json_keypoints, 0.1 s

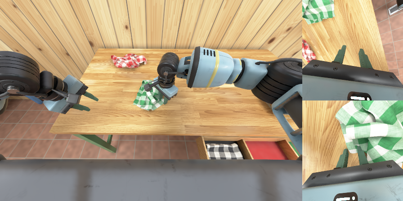R 511 -63 817, 0 0 -100, 79 62 0, 28. L 425 245 910, 26 -21 -94, -74 59 -34, 40. Base. Head 0 55. Camera 203 0 1250, 57 0 -82, 0 -100 0
{"right": {"points": [510.7, -62.4, 937.3, 491.6, -77.4, 817.3, 529.4, -47.7, 817.2]}, "left": {"points": [393.7, 270.1, 1023.0, 403.2, 262.3, 899.9, 447.5, 227.1, 920.2]}, "base": [0.0, 0.0, 0.000], "head": [0.001, 0.960]}

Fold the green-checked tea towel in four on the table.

{"right": {"points": [511.5, -62.4, 936.2, 491.3, -78.3, 816.2, 531.5, -46.7, 816.2]}}
